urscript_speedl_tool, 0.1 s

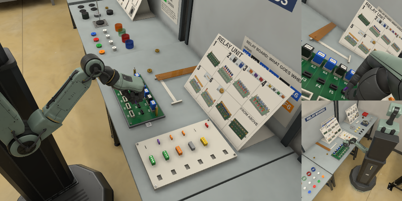R -70 699 705, 8 100 1, 97 -8 22, 0, tips 19 47 148, 22 65 151, 8 53 77, -13 50 69. Base. Camera 784, 0 71 71, 100 1 0

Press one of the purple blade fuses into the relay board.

speedl(in_tool([0.236, -0.002, 0.000, -0.06, 0.00, -0.02]), a=5)
rq_move(255)
set_thumb([0.000, 0.000, 0.000])
set_index([0.000, 0.000, 0.000])
set_middle([0.000, 0.000, 0.000])
set_ring([0.000, 0.013, -0.010])
set_base([0.000, 0.000, 0.00])
